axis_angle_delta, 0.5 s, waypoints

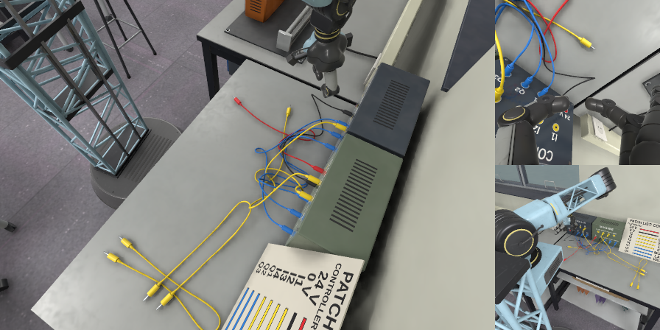R 818 155 142, 17 15 -97, -57 82 3, 24, tips 0 -25 158, 30 125 157, 0 23 160, -30 122 160. Camera 811 -469 712, -15 44 -89, 93 37 3

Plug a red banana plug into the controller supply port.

position: -8.2 -2.3 0.2; rotation: 0.01 0.07 1.00 32.5; gripper: 2.5; thumb: 0.0 0.0 0.0; index: 0.0 0.0 0.0; middle: 0.0 0.0 0.0; ring: 0.0 0.4 -0.3
